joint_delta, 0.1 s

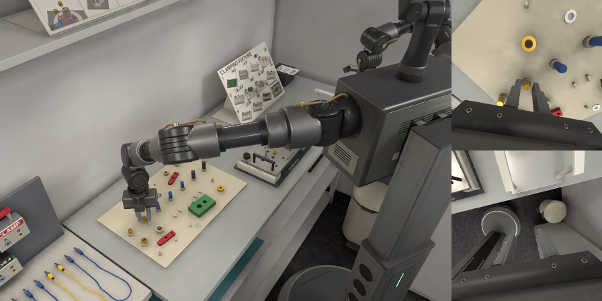R joints 108 37 -116 127 -70 3 -33, 428 -252 200, 0 0 -100, 50 -87 0, 44. L joints 83 77 -124 65 -52 14 -116, 352 727 35, 0 0 -100, -34 -94 0, 23. Torso joints 855. Base. Camera -552 832 1043, 70 -33 -63, -43 -90 0

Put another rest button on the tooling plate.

L499499500499500501500477 B500500500
